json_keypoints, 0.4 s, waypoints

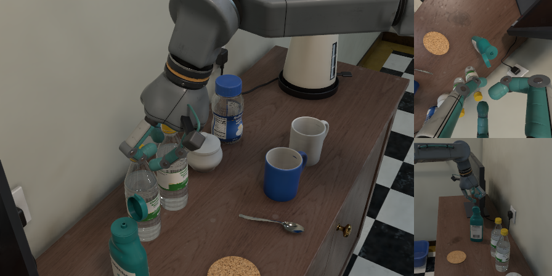R 412 -593 1089, 18 -27 -95, 27 -91 31, 9, tips 0 0 147, 16 9 108, -17 9 108. Camera 835 -246 1538, -68 -42 -60, -52 85 0
{"arm": {"points": [390.2, -561.0, 1202.0, 407.9, -580.0, 1084.0, 416.0, -606.6, 1093.1], "thumb": [0.0, 0.1, 146.7], "index": [16.4, 9.2, 108.4], "middle": [-16.7, 9.3, 108.2]}}

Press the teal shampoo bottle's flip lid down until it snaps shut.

{"arm": {"points": [396.0, -564.8, 1196.6, 413.6, -585.5, 1078.8, 425.0, -611.0, 1088.7], "index": [16.5, 9.2, 108.4], "middle": [-16.7, 9.2, 108.3]}}
